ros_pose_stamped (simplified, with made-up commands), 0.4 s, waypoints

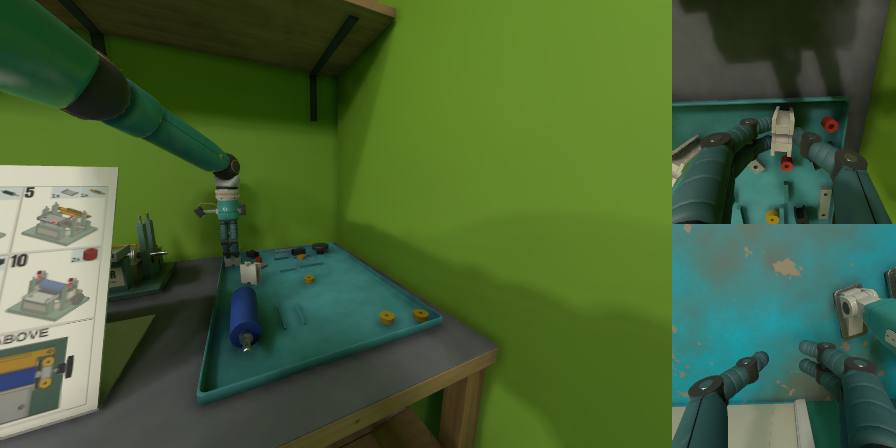R -83 -336 347, 0 0 -100, 34 94 0, 33, tips 0 -26 146, 12 24 147, -12 24 147. L 386 713 849, 0 0 -100, 43 90 0, 15, tips 0 15 145, 12 -17 147, -12 -18 146. Base. Head 46 11. Camera 170 67 1046, 68 70 -19, 72 -70 0
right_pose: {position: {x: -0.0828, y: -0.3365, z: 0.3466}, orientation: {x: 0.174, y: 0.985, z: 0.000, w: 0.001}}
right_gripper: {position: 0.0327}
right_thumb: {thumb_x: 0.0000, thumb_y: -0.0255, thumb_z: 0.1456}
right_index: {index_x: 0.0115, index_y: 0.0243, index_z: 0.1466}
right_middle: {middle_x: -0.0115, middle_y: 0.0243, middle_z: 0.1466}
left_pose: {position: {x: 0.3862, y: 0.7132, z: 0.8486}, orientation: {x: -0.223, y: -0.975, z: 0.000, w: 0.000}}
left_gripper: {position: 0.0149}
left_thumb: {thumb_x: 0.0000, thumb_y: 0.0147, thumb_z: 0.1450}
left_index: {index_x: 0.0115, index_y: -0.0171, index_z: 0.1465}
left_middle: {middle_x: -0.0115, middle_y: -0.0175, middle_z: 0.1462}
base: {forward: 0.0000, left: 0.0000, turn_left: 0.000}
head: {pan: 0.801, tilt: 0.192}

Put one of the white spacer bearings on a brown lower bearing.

right_pose: {position: {x: -0.0829, y: -0.3364, z: 0.3467}, orientation: {x: 0.174, y: 0.985, z: 0.000, w: 0.001}}
right_gripper: {position: 0.0332}
right_thumb: {thumb_x: 0.0000, thumb_y: -0.0258, thumb_z: 0.1457}
right_index: {index_x: 0.0115, index_y: 0.0245, index_z: 0.1471}
right_middle: {middle_x: -0.0115, middle_y: 0.0245, middle_z: 0.1471}
left_pose: {position: {x: 0.3733, y: 0.7155, z: 0.9217}, orientation: {x: -0.176, y: -0.984, z: 0.000, w: 0.002}}
left_gripper: {position: 0.0005}
left_thumb: {thumb_x: 0.0000, thumb_y: -0.0130, thumb_z: 0.1289}
left_index: {index_x: 0.0115, index_y: 0.0078, index_z: 0.1356}
left_middle: {middle_x: -0.0115, middle_y: 0.0064, middle_z: 0.1362}
base: {forward: -0.0001, left: 0.0000, turn_left: 0.000}
head: {pan: 0.801, tilt: 0.191}
